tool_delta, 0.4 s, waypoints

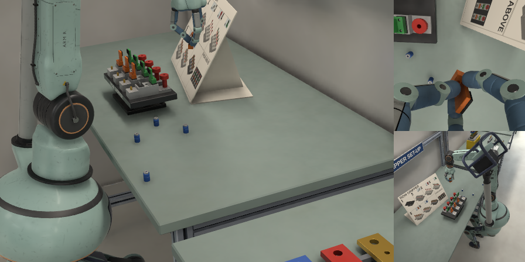R -43 507 1643, 2 100 1, 100 -2 -7, 11, tips 0 -7 141, 16 3 145, -17 4 145. Base. Camera 724, -3 43 90, 100 6 0

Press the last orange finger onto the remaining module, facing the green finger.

R487379503500501454489t500501500i483498492m516497492
